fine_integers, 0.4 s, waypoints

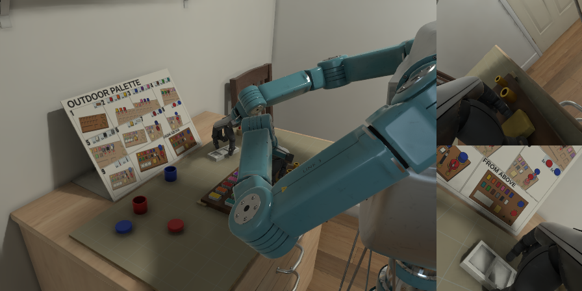R 620 -110 32, 0 0 -100, 97 -24 0, 32, tips 15 14 125, 15 79 126, 6 44 74. L 378 -8 41, 0 0 -100, 2 100 0, 19, tips 15 -24 124, 15 -70 125, 7 -45 63. Base. Camera 88 742 554, 49 -75 -45, -84 -55 0
61957,-11038,3207,-24740,-19339,26,3196,1541,1416,12451,1526,7855,12566,631,4369,7414,37848,-752,4135,301,31395,-19,1858,1529,-2381,12431,1470,-7018,12537,657,-4459,6324,0,0,0

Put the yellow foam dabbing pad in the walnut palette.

61914,-10968,2645,-24733,-19336,0,2169,1542,1975,12451,1528,6972,12567,634,4369,7383,37858,-719,5188,299,31400,1,2604,1517,-1694,12424,1477,-7622,12539,657,-4359,6724,-1,1,0
